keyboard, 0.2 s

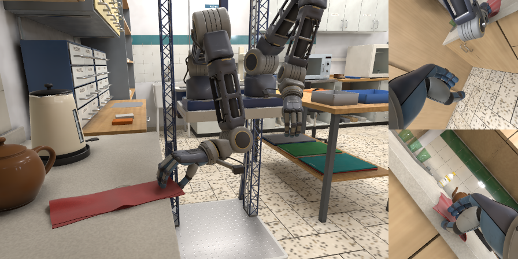R -64 283 549, -56 79 -27, -70 -62 -35, 23, tips 13 21 104, 18 56 105, 3 57 105, -10 56 102. L 284 208 739, -4 98 -17, 24 17 96, 24, tips 12 -21 104, 18 -58 105, 3 -58 105, -11 -58 102. Camera 293, 0 25 97, 100 2 0

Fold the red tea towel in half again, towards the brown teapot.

R> d2 r3 w1 x8 thumb 0 5 0 index 0 -3 0 middle 0 -3 0 ring 0 -3 0
